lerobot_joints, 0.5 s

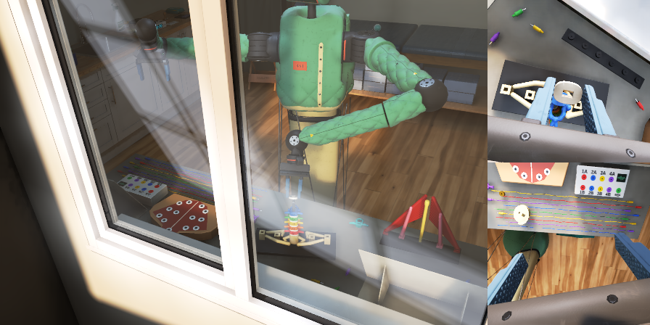R joints -65 79 93 122 101 -116 24, 443 -641 1391, 0 0 -100, 0 -100 0, 110. L joints 91 28 -111 112 48 -71 -79, 754 -8 1046, 53 -1 -85, 5 -100 4, 34. Torso joints 856. Base. Camera 2169 186 2097, -82 -22 -53, -22 97 -7
{"right_j1.pos": -65.0, "right_j2.pos": 79.2, "right_j3.pos": 93.3, "right_j4.pos": 122.0, "right_j5.pos": 101.2, "right_j6.pos": -115.7, "right_j7.pos": 23.6, "right_grip.pos": 100, "left_j1.pos": 90.6, "left_j2.pos": 27.8, "left_j3.pos": -110.9, "left_j4.pos": 112.4, "left_j5.pos": 48.1, "left_j6.pos": -70.8, "left_j7.pos": -79.3, "left_grip.pos": 31, "t1.pos": 855.5, "forward.pos": 0.0, "left.pos": 0.0, "turn_left.pos": 0.0}

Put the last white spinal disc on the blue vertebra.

{"right_j1.pos": -65.1, "right_j2.pos": 79.1, "right_j3.pos": 93.2, "right_j4.pos": 122.0, "right_j5.pos": 101.1, "right_j6.pos": -115.6, "right_j7.pos": 23.5, "right_grip.pos": 100, "left_j1.pos": 88.9, "left_j2.pos": 27.8, "left_j3.pos": -112.8, "left_j4.pos": 115.8, "left_j5.pos": 35.7, "left_j6.pos": -73.7, "left_j7.pos": -71.0, "left_grip.pos": 0, "t1.pos": 856.6, "forward.pos": 0.0, "left.pos": 0.0, "turn_left.pos": 0.0}
